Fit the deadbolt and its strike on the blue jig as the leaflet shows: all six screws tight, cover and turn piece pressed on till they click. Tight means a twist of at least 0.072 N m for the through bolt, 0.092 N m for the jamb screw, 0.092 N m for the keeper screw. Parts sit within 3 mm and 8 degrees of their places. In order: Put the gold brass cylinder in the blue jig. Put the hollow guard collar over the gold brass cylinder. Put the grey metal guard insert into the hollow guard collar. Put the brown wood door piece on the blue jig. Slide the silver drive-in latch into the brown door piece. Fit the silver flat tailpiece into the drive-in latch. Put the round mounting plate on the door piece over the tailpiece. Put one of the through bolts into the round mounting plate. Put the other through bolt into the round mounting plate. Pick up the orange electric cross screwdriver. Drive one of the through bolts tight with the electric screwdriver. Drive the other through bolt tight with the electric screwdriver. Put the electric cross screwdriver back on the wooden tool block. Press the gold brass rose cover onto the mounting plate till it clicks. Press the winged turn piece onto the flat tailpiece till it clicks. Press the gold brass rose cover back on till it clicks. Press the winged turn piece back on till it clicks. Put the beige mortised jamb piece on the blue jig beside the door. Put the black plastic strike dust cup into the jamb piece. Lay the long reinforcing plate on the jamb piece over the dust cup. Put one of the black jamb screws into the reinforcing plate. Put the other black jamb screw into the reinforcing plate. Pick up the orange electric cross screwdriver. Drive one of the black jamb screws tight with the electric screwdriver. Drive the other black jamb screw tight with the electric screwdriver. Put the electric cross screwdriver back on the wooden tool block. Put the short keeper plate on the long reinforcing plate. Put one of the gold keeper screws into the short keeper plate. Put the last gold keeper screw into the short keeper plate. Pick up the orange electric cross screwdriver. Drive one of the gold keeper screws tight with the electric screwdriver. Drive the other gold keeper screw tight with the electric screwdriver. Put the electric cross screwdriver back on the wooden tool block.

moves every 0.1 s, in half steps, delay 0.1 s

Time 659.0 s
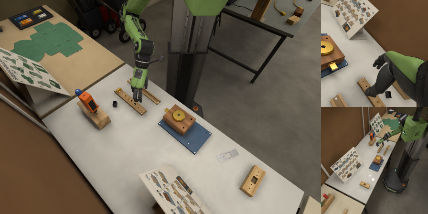C558 R476666377501600500462500408072t515503625i524590625m506591625r490540566e462617471

B499500465
R502500499 B500500480
hold
R503500497
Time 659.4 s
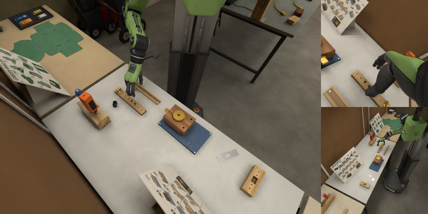C558 R471666383501600500456500410072t515503625i524590625m506591625r490540566e463617477

hold
hold
hold
hold
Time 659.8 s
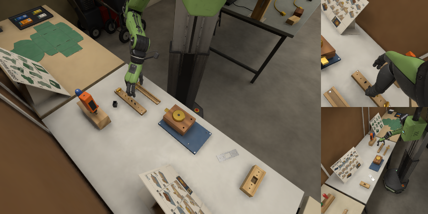C558 R471666382501600500456500410072t515503625i524590625m506591625r490540566e464617477

hold
R500500500500500500500
R500500500
hold
hold
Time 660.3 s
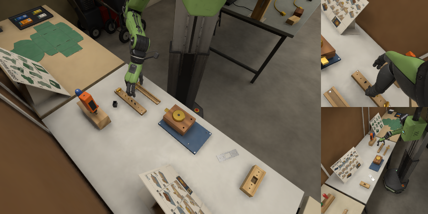C558 R471666382501600500456500410072t515503624i524590625m506591625r490540566e464617477

hold
R498502501501498502500t500501500i499498500m500498500
R497502503501494504500t500510500i499490500m500490500
R492506507500488506500t500512500i500488500m500488500
R488508508499484509500t500511500i500488500m500488500
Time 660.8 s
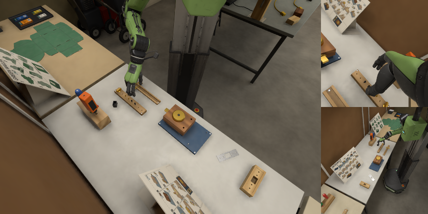C558 R471666383499600500458500409061t515508625i523584625m506585625r490540566e463617477

R487510511499478511500t500508500i500495500m500495500
R485510511502476512500t500502500i500496500m500496500
R481512512500474515500t500503500
R481512512500472515500i500497500m500498500
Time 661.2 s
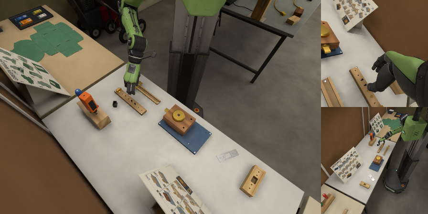C558 R467668385491600500473497404044t515517625i524575625m506576625r490540566e458612479

R481512512500470515500t501513498i499493499m500494499r500500498
R481514512500470515500t500504499i500498500m500498500r499500500
R481514514500470513500t500498500i500502500m500501500r500500501
R481514514502470512500t499494501m500503501r500500501
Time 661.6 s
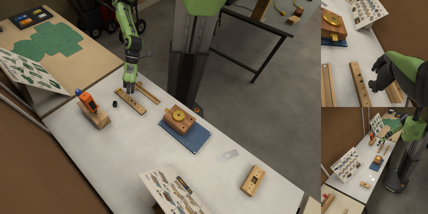C558 R462671387481598497495496400032t516524624i523571625m506572625r490540565e451605481

R480514515502470512500
R477514514502470512500
R478516515502470512500
R478516515502470512500
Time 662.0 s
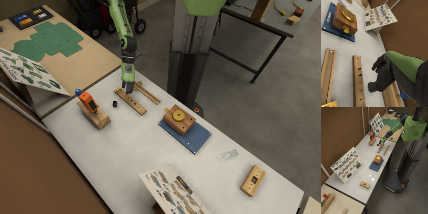C558 R457674391473596492520498402040t515519624i523574625m506575625r490540566e443596480

R478516517501468510500
R478516517499468509500
R476516518499468509500
R474516519499470509500
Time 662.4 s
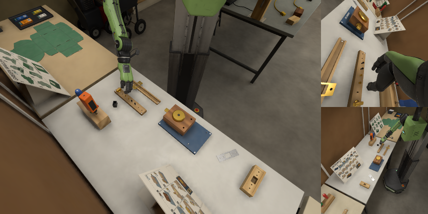C558 R452678394468594485542500409040t515519624i523574625m506575625r490540566e437589478

R473516519499470509500
R469518522499470509500
R467518523496470508500
R467516523495472506500
